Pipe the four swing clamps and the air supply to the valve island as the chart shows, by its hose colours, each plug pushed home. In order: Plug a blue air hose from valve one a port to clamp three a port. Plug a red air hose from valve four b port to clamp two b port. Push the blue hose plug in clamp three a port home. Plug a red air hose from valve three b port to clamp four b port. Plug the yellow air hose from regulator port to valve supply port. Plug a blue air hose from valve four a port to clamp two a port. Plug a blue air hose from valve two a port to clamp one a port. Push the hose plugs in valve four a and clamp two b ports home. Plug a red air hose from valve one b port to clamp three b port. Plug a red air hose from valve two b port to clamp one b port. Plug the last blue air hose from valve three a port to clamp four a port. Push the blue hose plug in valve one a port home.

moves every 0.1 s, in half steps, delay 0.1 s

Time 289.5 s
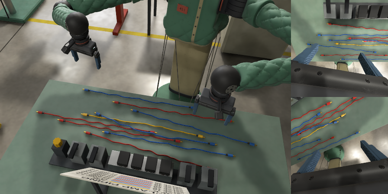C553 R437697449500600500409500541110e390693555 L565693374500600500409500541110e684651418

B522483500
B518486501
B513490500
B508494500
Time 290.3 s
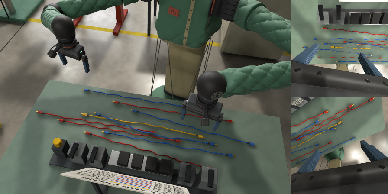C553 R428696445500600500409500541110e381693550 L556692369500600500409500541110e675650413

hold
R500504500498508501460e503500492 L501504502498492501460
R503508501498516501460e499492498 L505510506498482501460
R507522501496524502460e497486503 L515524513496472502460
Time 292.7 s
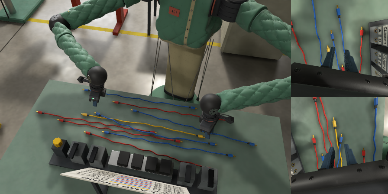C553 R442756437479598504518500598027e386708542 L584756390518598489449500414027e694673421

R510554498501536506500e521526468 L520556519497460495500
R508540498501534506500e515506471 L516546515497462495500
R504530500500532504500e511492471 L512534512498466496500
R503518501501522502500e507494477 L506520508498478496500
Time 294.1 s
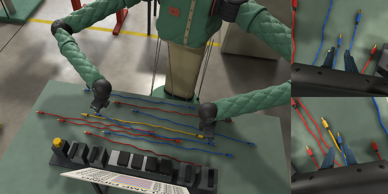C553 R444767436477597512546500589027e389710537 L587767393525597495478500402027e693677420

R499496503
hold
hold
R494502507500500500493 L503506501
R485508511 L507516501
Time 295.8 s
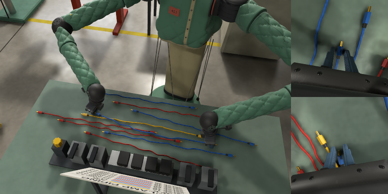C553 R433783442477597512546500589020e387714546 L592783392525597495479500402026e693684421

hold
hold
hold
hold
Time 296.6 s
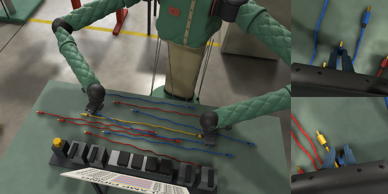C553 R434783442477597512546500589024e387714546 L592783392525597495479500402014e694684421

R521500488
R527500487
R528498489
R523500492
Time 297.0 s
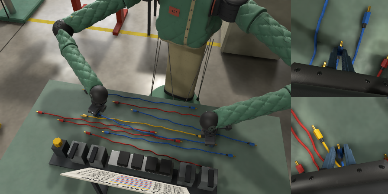C553 R439783439477597512546500589024e389715542 L592783392525597495479500402014e693684421

R516500492
R510500498
R504500500499500498476
hold
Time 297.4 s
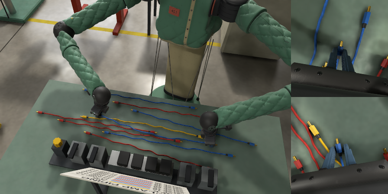C553 R441783438477596512546500589024e390716540 L592783392525597495479500402014e693684421

hold
R500500504500500500500
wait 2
R502496508 L498494505
R506488513 L495482504
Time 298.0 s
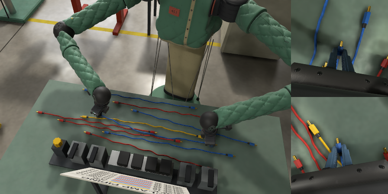C553 R441783438477597512546500589013e390716540 L592783392525597495479500402014e693684421

R511468515 L489458505
R516446510500498500500 L485436505500502500500
R520430504500488500500 L481424507500510500500e489470490
R518426496500478500500 L479422507500520500500
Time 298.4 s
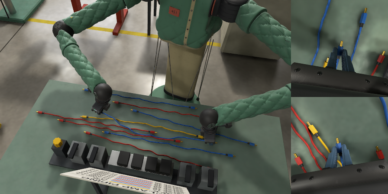C553 R444776440477597512545500589013e388713540 L590774392525597495478500402014e694680421

R518424492500468500500 L474422505500528500500
R519424489500462500500 L471424504500532500500
R519424484500458500500 L466424503500536500500
R519426478500460500500 L461426502500536500500
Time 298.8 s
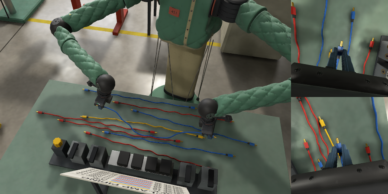C553 R447763438475597507527500596013e388708538 L585761393523597491462500408014e693675421

R516428473500460500500 L457430502500534500500
R518432467500460500500 L450434501500534500500e463470477
R518434463499460498500 L445438499500534500500
R516438459499460498500 L442442498500534500500
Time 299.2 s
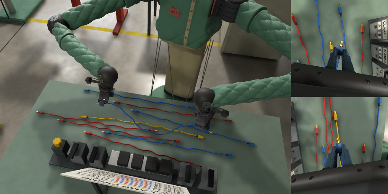C553 R451747431474596499494500600013e388699531 L576746393520597484438500422014e687668417

R516440453500460500500 L437446498500536500500
R516446449500460500500 L435452497500534500500
R516458440500460500500 L430462493498534501500
R516472435499460498500 L428474487498534501500
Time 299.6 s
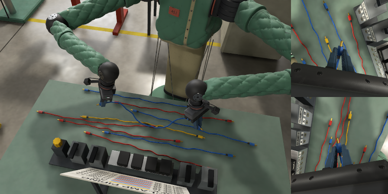C553 R455736420476597492466500594013e391693523 L563736391516597480420500440014e677664412

R514500434497460499500 L430498482500534500500e436494472
R511522438498460501500 L434518476500536500500
R507544444498460501500 L444538473500536500500
R505554454498460501500 L457552474501534502500
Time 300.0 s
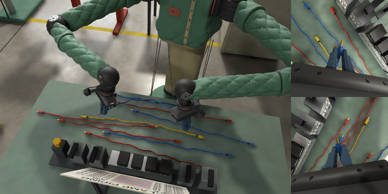C553 R457737407479597485441500581013e395693516 L549737387510597477408501461014e667664408

R502562462499460498500 L465562472499534503500
R502564466499460498500 L474566472499534503500
R501566469498460501500 L479566474498534501500
R500568471498460501500 L482568475500534500500
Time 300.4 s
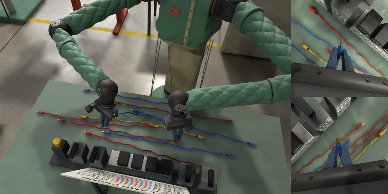C553 R458750398485597480420500561013e397698515 L542750380504597476401500485014e663670406

R499566474500460500500 L483568477500534500500e474534492
R499566474499460498500e511518490 L485568476500534500500e474532492
R500558476497460499500e516526486 L484558479498534501500e477528493
R500546480498464501500 L485550483499532503500
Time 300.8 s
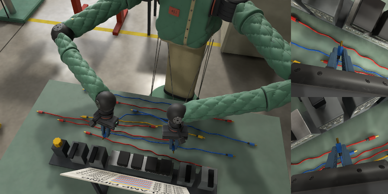C553 R458763393490597477408500539013e398701514 L539763376499597475400501506014e660674405

R500534487500476500500 L490534487499522503500
R500522491 L494522492500510500500
R501512497500498500500 L497512497
R500504500
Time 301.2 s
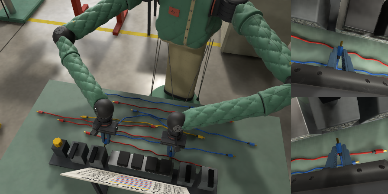C553 R458772389494597475403500522013e399704513 L536772372495597476402500522014e658678405

hold
hold
hold
R501498493 L499496494
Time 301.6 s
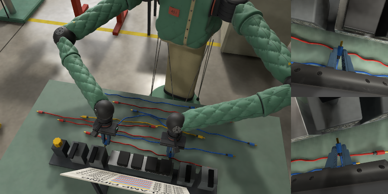C553 R458772389494597475402500522013e400704513 L536772372495597476402500522014e658678405

R501498484 L500496485
R501498482 L499498483
R498498486 L500498485
R499496489 L498496490
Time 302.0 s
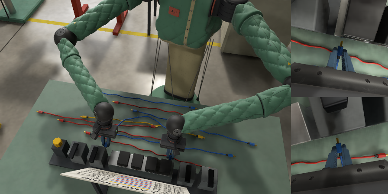C553 R458772385494597475402500522013e401705511 L536773369495597476402500522014e658679405

R498496492 L497494493
R497496495 L497496495
R498498496 L498496496
R499496498
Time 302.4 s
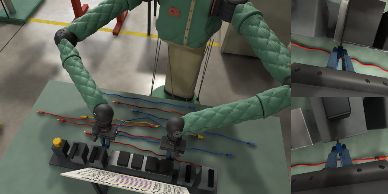C553 R457772383494597475402500522013e402704509 L536772367495597476402500522014e657679404

hold
L500498500
hold
R499498498 L500498500
R497500495 L497498493
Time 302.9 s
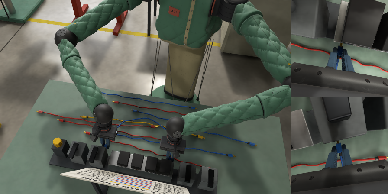C553 R457772383494597475402500522013e402704509 L536772367495597476402500522014e657679404

R497498488 L496498486
R495498485 L496498482
R496498482 L496498482
hold
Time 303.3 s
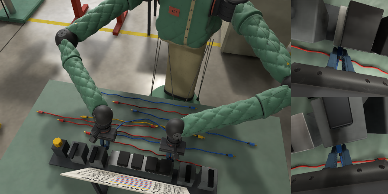C553 R457772381495597476402500522013e404704507 L535772364495597476402500522014e656679404

hold
R498500496 L497498499
R499500503 L500498504
R500498504
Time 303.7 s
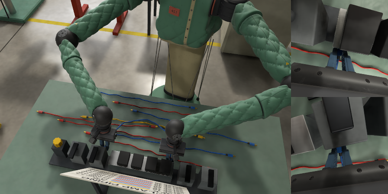C553 R457772381494597475402500522013e404704507 L535772364495597476402500522014e656679404

hold
hold
R500498504 L501498506
R501498506
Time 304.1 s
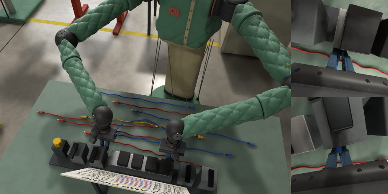C553 R457772381494597475402500522013e403704508 L535772364495597476402500522014e656679404

hold
hold
hold
R501498506502500499514 L501498506500500500514
R500498504502500499508 L500498504500500500508
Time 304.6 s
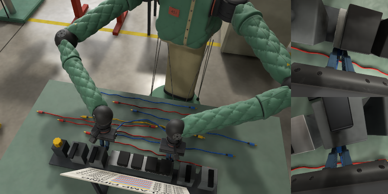C553 R457772381494596474402500522013e403704508 L535772364494597475402500522014e656679404

hold
hold
R499496503 L500494504
R501492506 L501490506
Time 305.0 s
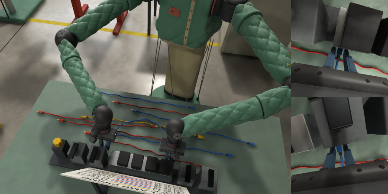C553 R457772381494597475402500522021e403704508 L535772364494597475402500522022e656679404

R502484508 L501480511
R501476511500504500500 L501470513500496500500
R501468513500516500500 L507462515501486502500
R500464515500528500506 L511458515503474505506
